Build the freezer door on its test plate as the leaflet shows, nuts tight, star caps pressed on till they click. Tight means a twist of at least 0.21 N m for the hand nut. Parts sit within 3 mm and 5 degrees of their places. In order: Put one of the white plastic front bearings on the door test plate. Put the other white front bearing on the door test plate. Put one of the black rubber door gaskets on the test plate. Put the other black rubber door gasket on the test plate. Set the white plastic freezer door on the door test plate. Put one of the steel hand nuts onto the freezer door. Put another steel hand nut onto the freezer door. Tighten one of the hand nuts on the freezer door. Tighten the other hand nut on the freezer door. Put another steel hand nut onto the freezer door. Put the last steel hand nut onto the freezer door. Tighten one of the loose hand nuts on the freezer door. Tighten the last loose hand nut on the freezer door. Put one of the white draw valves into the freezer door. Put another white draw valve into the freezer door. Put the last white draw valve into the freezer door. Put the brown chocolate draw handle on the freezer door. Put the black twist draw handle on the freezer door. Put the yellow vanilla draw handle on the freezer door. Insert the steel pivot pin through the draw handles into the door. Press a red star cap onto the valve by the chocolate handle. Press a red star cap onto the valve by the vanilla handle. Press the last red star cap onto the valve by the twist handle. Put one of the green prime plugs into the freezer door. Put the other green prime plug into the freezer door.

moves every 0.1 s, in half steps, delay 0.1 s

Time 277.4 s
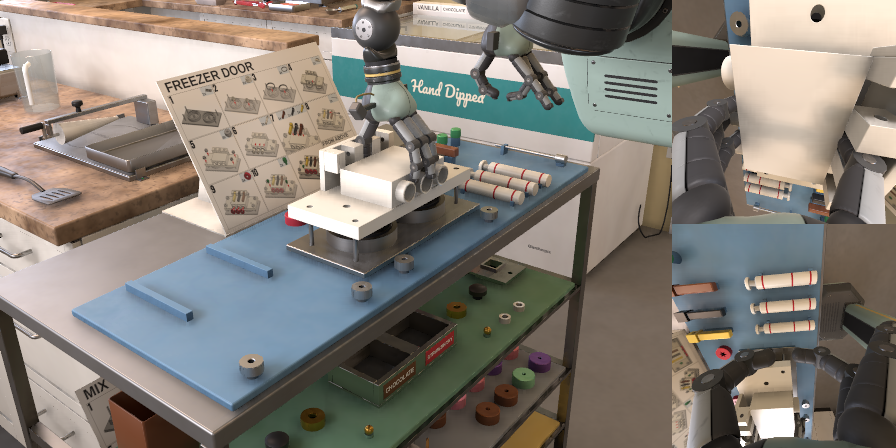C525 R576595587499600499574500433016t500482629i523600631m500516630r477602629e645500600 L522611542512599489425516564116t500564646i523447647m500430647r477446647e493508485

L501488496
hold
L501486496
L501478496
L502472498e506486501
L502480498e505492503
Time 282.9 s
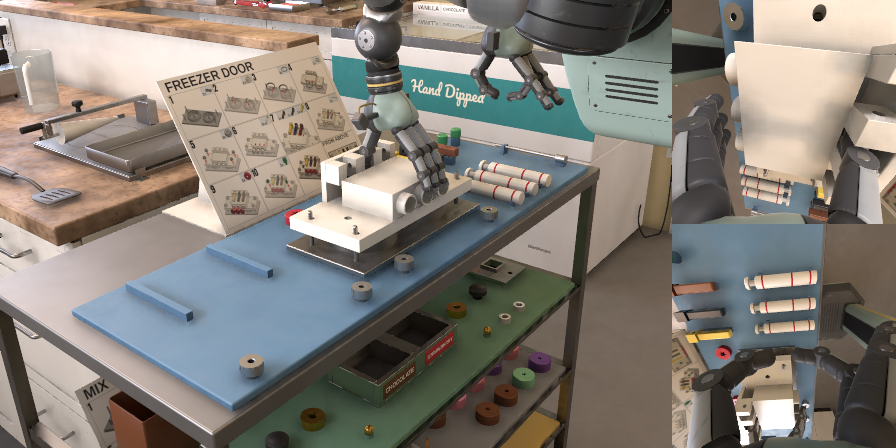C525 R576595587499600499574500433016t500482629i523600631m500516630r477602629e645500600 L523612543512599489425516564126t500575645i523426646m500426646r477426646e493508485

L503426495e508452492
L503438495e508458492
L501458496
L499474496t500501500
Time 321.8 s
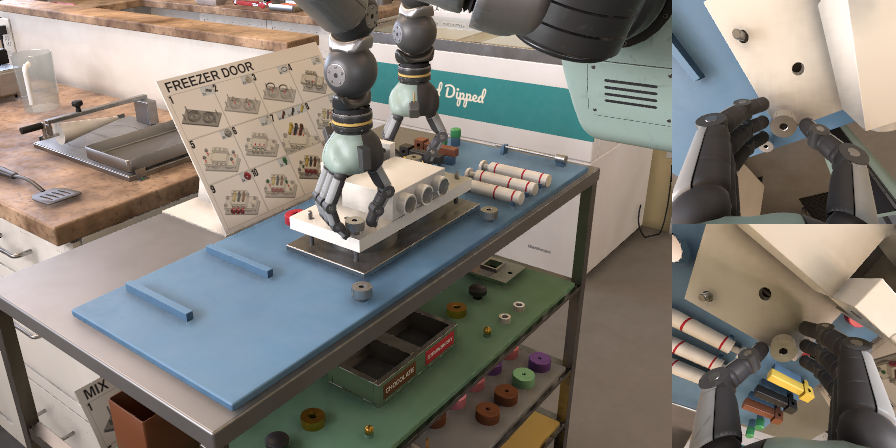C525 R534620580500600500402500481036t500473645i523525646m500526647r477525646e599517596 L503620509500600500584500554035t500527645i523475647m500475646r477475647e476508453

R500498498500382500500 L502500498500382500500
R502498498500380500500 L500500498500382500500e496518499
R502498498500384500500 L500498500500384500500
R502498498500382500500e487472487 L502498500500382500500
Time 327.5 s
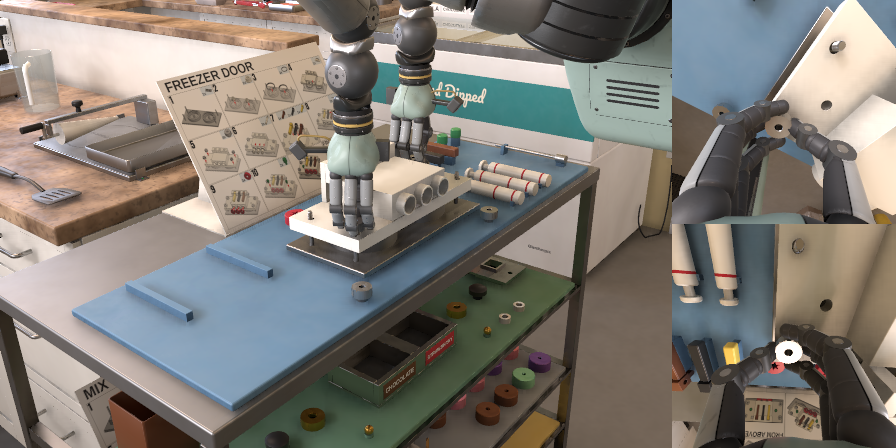C525 R534620581500600500442500419016t500487643i523505644m500521648r477506644e600521597 L504620511500600501524499597016t500512643i523496643m500478648r477496643e477505455

R497506493500528500500t500512495i500501500e493492496 L498508489498530500500i500499500m500516496
R495506493500530500500m500484495 L498508489498530500500t500488495
R495506495500530500500 L496508491500530500500m500515496
R497506495500528500500t500513495m500484495 L496508491500530500500
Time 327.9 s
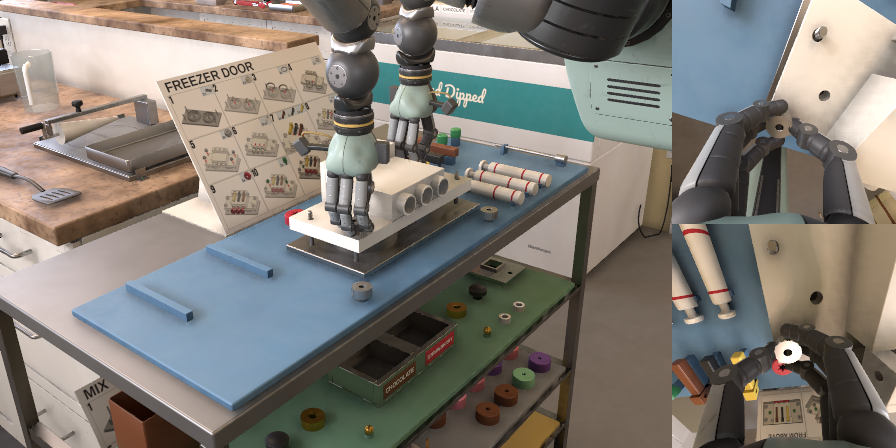C525 R534621581500600500425500434016t500486643i523506644m500520648r477507644e599520596 L504620511500600501544499590016t500512643i523495643m500478648r477495644e478504456

R497506493500528500500t500515494i500499500m500483495r500499500 L496508489498532500500r500499500
R497506495500530500500 L496508491498532500500e498506500
R495506495500530502500t500514494 L496508491500530500500e493520494
R495506495500530502500m500483495e495498497 L496508491500530500500e493520494
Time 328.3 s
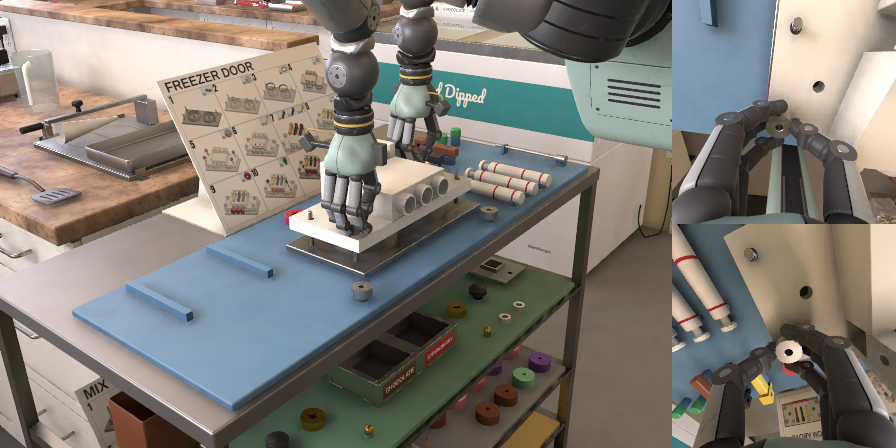C525 R535620581500600500414500449016t500487643i523505644m500521648r477506644e600521597 L504620511500600500561499579017t500512643i523495643m500478648r477495644e478504456

R495506495500530500500t500512495i500501500e489488493 L494508490500530500500t500487495r500501500e498510500
R493506496502530500500r500501500 L494508492500530502500m500516495e501504504
R495506497500528500500 L494508492498530502500i500501500
R495506497500528500500t500513495 L494510492498530500500
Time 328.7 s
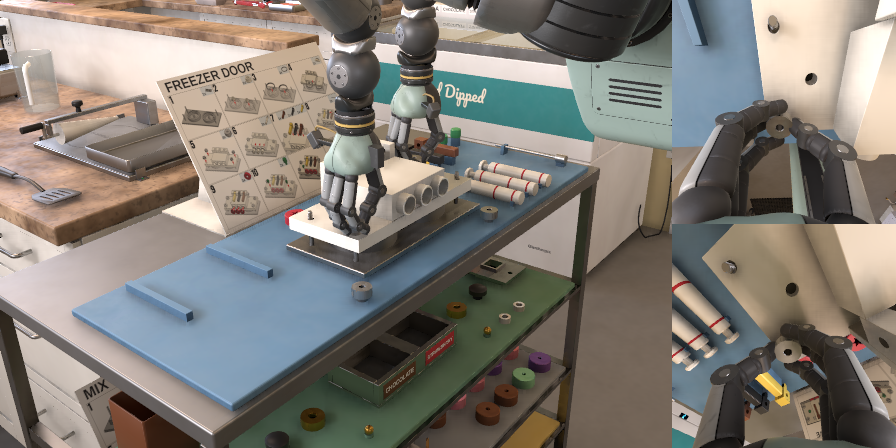C525 R535621580500600500405500469016t500487643i523506644m500521648r477506644e600520596 L504620510500600500576500564016t500513643i523495643m500479648r477495644e477506456

R495506497500530500500 L494510492500532500500i500500501m500515496
R495506497500530500500t500515494i500499500m500483495r500499500 L494508492500532500500t500487495i500499500r500499500
R494506499500530500500 L493506494500530500500t500488495
R494506499500530498500e491500496 L491506494500530500500m500515496
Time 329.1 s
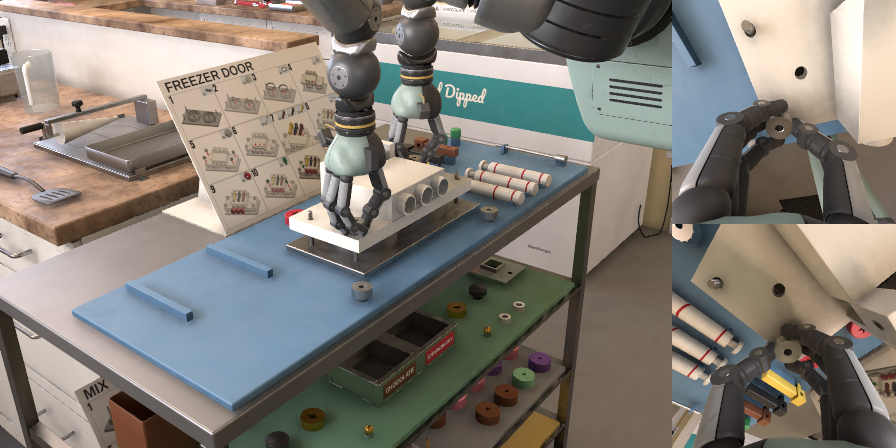C525 R535621580499600499400499493016t500487643i523505644m500520648r477506644e600522597 L504620510500600500590500544016t500513643i523495644m500479648r477495644e478505456

R494506499500530498500t500514494m500484495 L493506494500532500500
R494506499502530500500t500513494e491490496 L493508494500530500500e494516492
R494506501502530500500t500513495i500501500r500501500 L493508496500530500500t500486495e492522492
R494506501500530500500 L493508496500530500500t500486494i500501500m500515496r500501500
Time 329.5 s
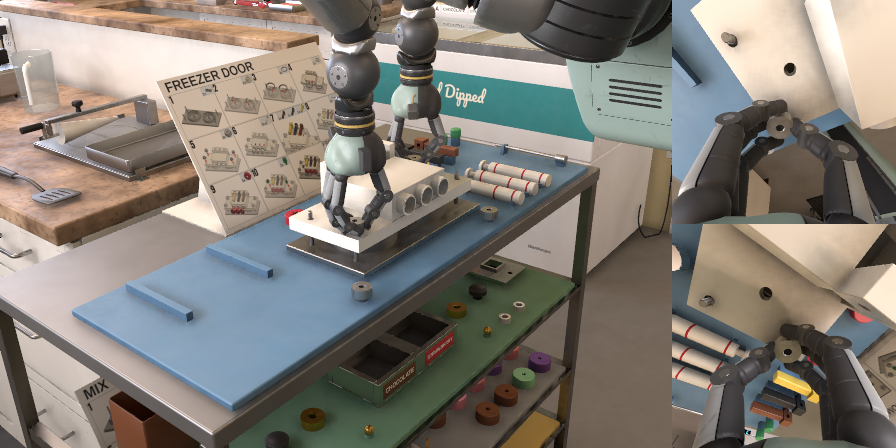C525 R534621580500600500401500515016t500486643i523505644m500520647r477506644e599520596 L504621510500600500597500523016t500514643i523494643m500480648r477494644e477506455

R496504501500530500500t500515494 L493506496500530500500
R496504501500528500500 L492506498500532500500t500486494m500514496
R496504499500530500500t500515494 L494506499500532502500
R496504501500530500500i500499500 L495504497500530502500i500499500
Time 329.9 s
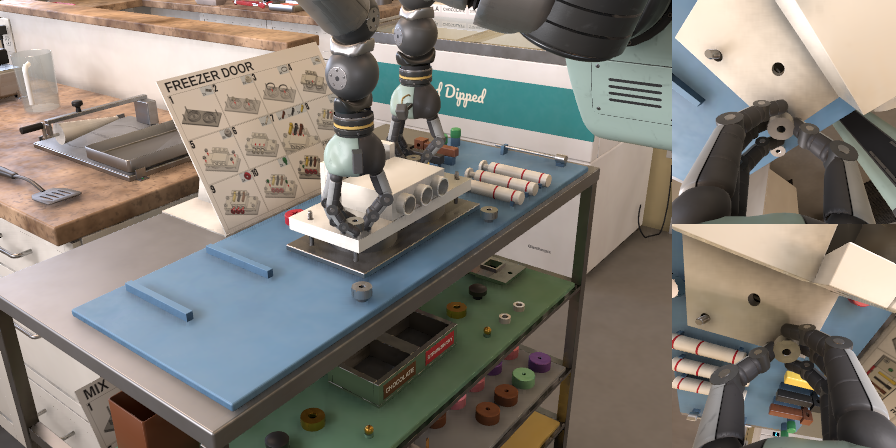C525 R534621580500600500407500536016t500486644i523506644m500520648r477507644e599521597 L504621510500600500600500501016t500514644i523495643m500480648r477495644e477505456

R496504501500530500500 L492504498500532500500t500487495m500513496r500499500
R496504501500530500500t500514494e498502500 L492504498500532500500
R496504501500530500500 L494504499500530500500
R496502501502522500500i500501500m500485496 L494502499500522500500t500486494
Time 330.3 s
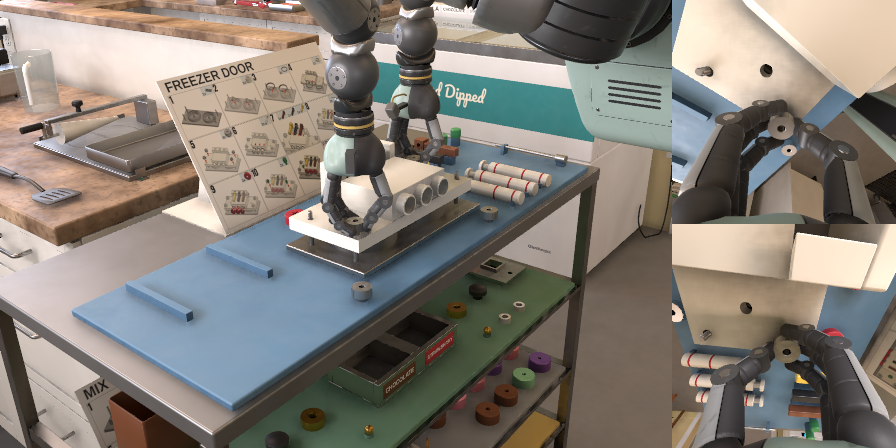C525 R534621580500600499417501555016t500485644i523505644m500519647r477507644e600522597 L504621510500600500598500479016t500515644i523494643m500481647r477495644e478504456

R496500501t500513495m500487497 L494500499t500487495m500512497
R496498501t500506498i500502500m500494498r500501500 Lt500494498i500499500m500506498r500499500
Rt500499500i500502501m500500499r500502501 L496500499t500501500i500498501m500499500r500498501
Rt500499500i500504501m500501499r500505501 L496500499t500501500i500495501r500495501
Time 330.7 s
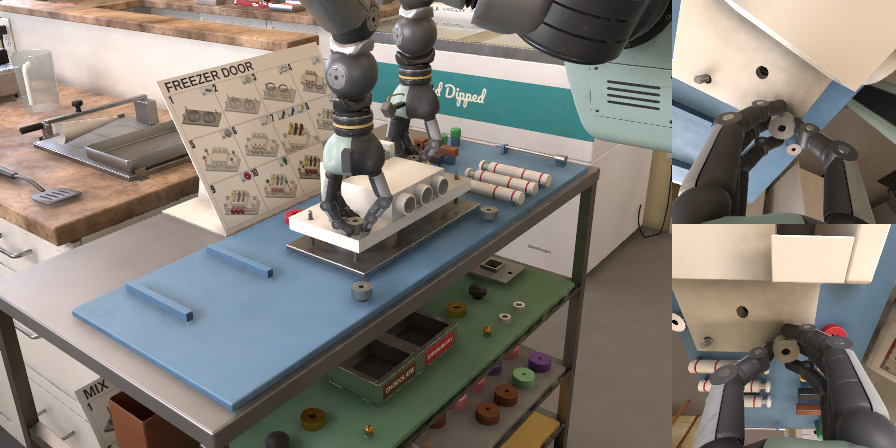C525 R534621580500600500419500559018t500483645i523507644m500519648r477507644e600522597 L504620510500600500597500475018t500517645i523493644m500481647r477494644e478504456

Rt500499500i500504501m500502500r500505501 Lt500501500i500495501m500498500r500495501
Ri500504501 Lt500500499i500496500r500496500
R500500500500500502500t500499499i500504500m500502500r500504500 Lt500501499i500496500m500497499r500496500
Rt500496500i500509501m500505500r500507501 Lt500504499i500492501m500495499r500492501
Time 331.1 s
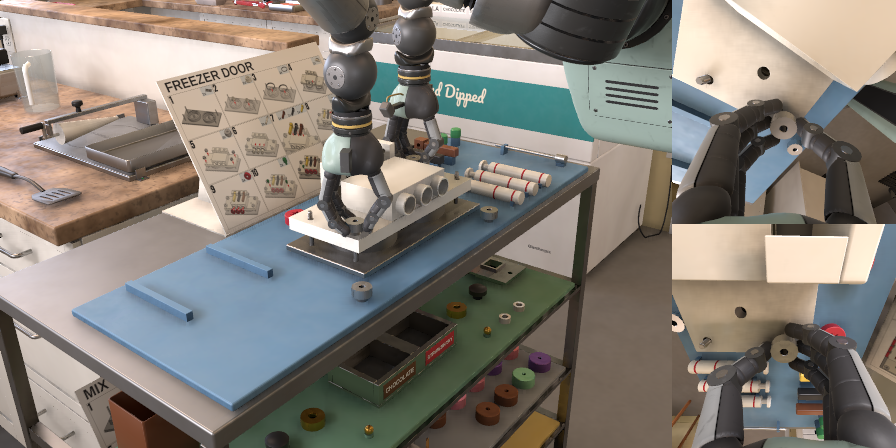C525 R534621580500600500420500559024t500480645i523511645m500521648r477512645e600522597 L503620510500600500597500475024t500520645i523488644m500479647r477489644e478504456

Rt500491499i500513501m500507499r500511501 Lt500508500i500488502m500493500r500488502
Rt500491499r500510501 Lt500509500i500489502m500495500r500489502
R500498498t500495500i500507501m500502500r500507501 Lt500505500m500499500
Rt500499500i500504501m500499500r500504501 Lt500501500r500496500
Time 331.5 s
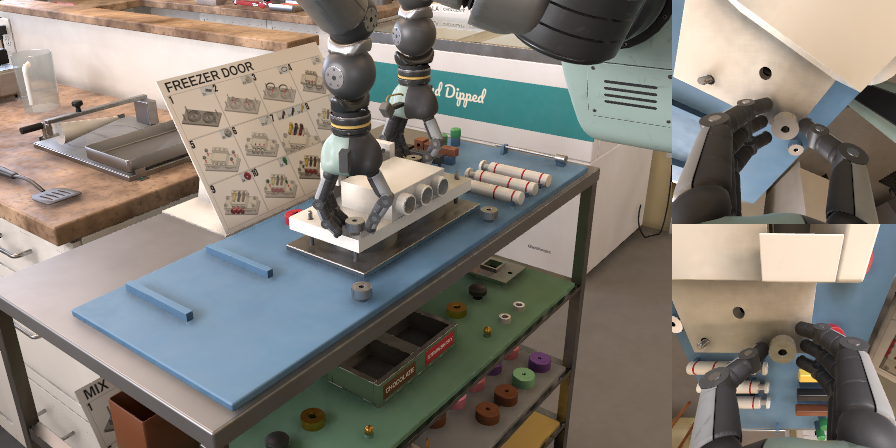C525 R533621580500600499419500559038t500472644i523523646m500527647r477523646e600522597 L503621510500600500597500475038t500528645i523477646m500473647r477477647e478504455

Li500498500r500498500
Lm500501500
hold
hold
R500496498500452500500 L502496498500452500500
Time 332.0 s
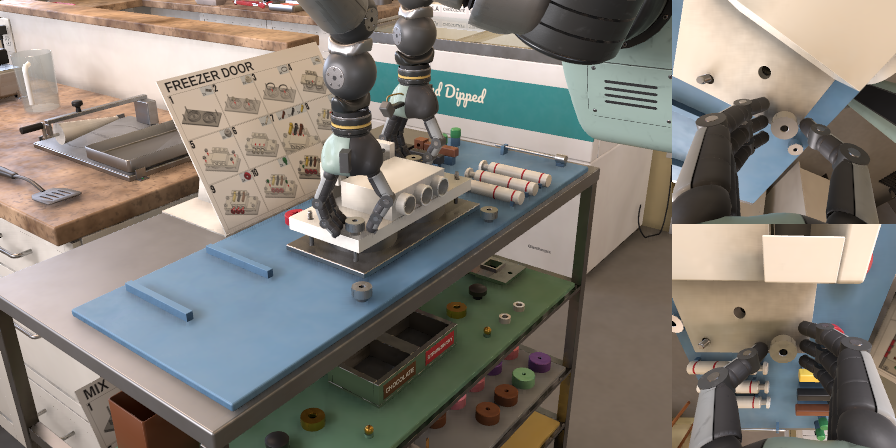C525 R533621580499600500419500559036t500472645i523525647m500526647r477525647e600522597 L503620510500600500597500475036t500528645i523475646m500474647r477475646e478504455

R500492498502404500500 L502494498500404500500e495516497
R501494496502386500500 L500496498500388500500
R503496497500386500500e488472491 L500498500500386500500
R502498498500386500500 L502500498500386500500
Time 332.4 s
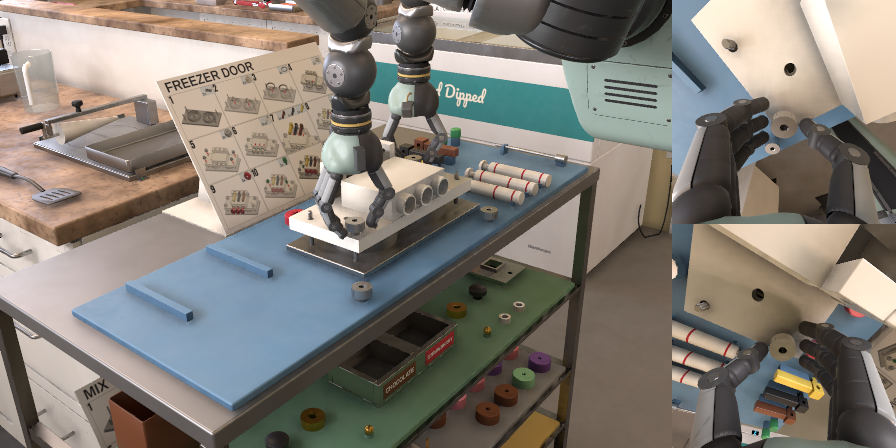C525 R533620580500600500400500494036t500472645i523525647m500526647r477525647e599517596 L503620510500600500591500542036t500528645i523475646m500474647r477475646e476508454

R502496500502386500500 L500498498500386500500e495518495
R502498498500386500500 L502498498500386500500
R502500498500386500500e486476489 L502498500500386502500
R502502500500384500500 L502500498500384500500
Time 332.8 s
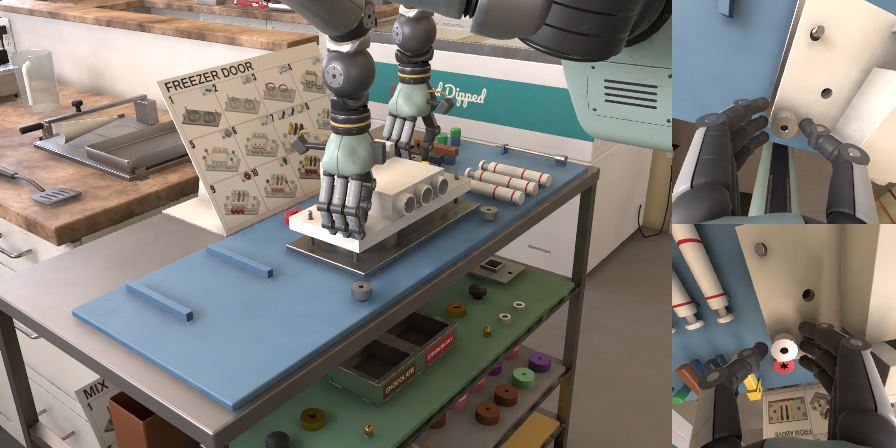C525 R533620580500600500440500420036t500472645i523525647m500526647r477525647e597511594 L503620510501600500526500596036t500528645i523475646m500474647r477475646e475512452

R500502500500386500500 L500502500500386500500
R500502498500386500500 L500504498500386500500e497522497
R502502498502394500500t500501500i500498500m500498500r500498500e493492494 L502502498500394500500t500499500i500501500m500502500r500501500
R502500498500434500500t500504500i500495500m500494500r500495500 L503500497500434500500t500495500i500505500m500506500r500505500
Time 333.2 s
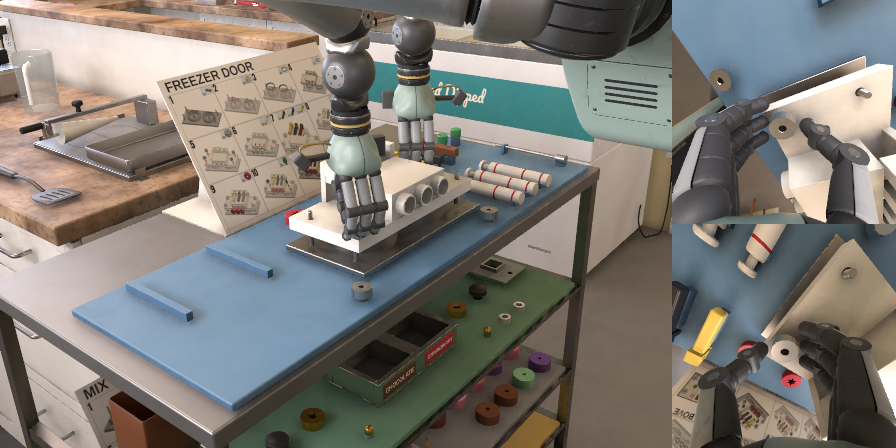C525 R533620580500600500522500402036t500472645i523525647m500526647r477525647e595508592 L503620510500600500444500583036t500528645i523475646m500474647r477475646e474516451

R502498498500478500500t500508500i500491500m500491500r500491500 Lt500492500i500508500m500509500r500508500
Rt500510501i500489500m500489500r500489500 Lt500490500i500511500m500511500r500511500
Rt500511501i500495500m500500499r500495500 Lt500497500i500501500m500501499r500499500
Rt500499500i500495500m500501499r500495500 Lt500494498i500501499m500505498r500501499
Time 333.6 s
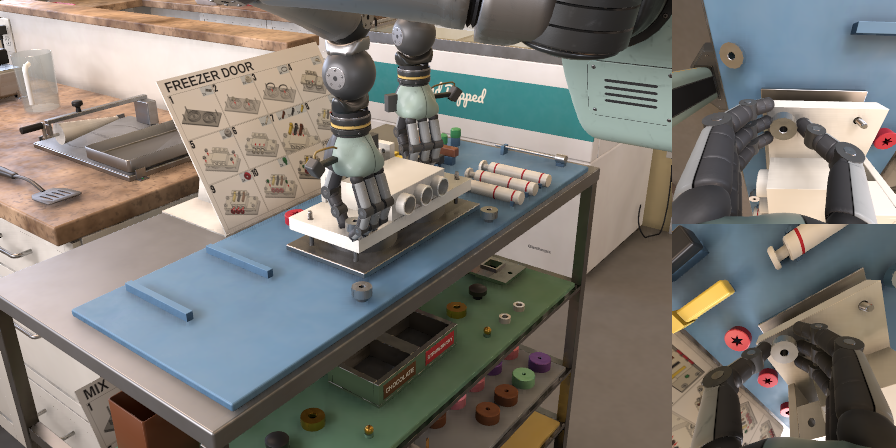C525 R533620580500600500540500409025t500478645i523516647m500521648r477516647e595507592 L503620509500600500429500570025t500522645i523483647m500479648r477484647e474517450

Rt500508496i500497498m500491497r500497498 L502500500t500485493i500504497m500510495r500504497
Rt500515493i500493497m500484496r500493497 Lt500480490i500508496m500514495r500509496
Rt500522490i500490496m500482495r500491496 Lt500482491
Ri500493497 Lt500481492i500506499m500517495r500506499
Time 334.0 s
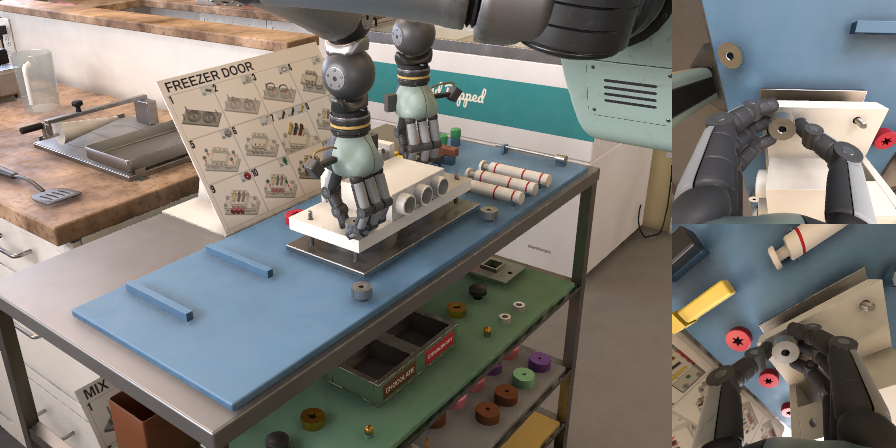C525 R533621580500600500540500408023t500481644i523510645m500522647r477510645e595508592 L503621510500600500429500571023t500519643i523488643m500478647r477488643e474517450

R503498497i500494498m500480494r500494498 Lt500482493m500518495
Rt500519491 Lt500483493m500516495r500503500
Lt500484493i500503499m500516495r500503499
Ri500498500r500498500 Lt500484493
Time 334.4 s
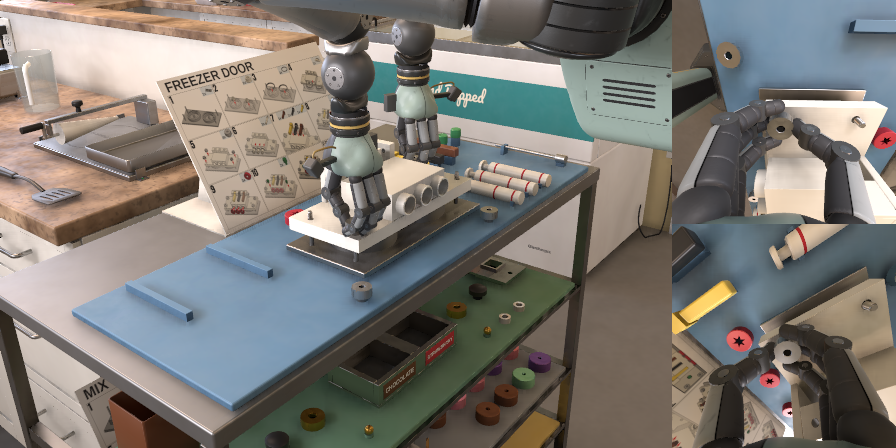C525 R533621581500600500540500408016t500486643i523503642m500520647r477503642e595508592 L503621510500600500429500571016t500514642i523492643m500480647r477492643e474517451

Ri500499500 Li500502500m500517495r500502500
Rt500516493 Lt500484493
R504500493t500515493 L505502495i500501500m500518494
R504502493500504500500t500514494r500501500 L506504493500504500500t500484493i500501500r500501500
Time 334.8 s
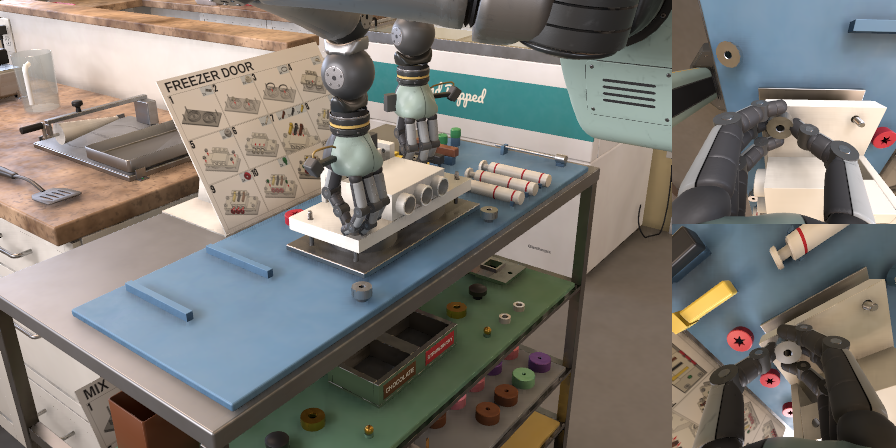C525 R533621581500600500540500408016t500487643i523502642m500520647r477502642e595508592 L503621510500600500429500571016t500513642i523494643m500480647r477495643e474517451

R504504493500510500500i500501501m500483495 L506504493500512500500t500483493i500502500r500502500
R503504495500516500500r500501501 L506504493500518500500
R503504495500520500500t500513495r500501501 L506504493500520500500t500483492m500519494
R504504493498522500500 L506504491498522500500
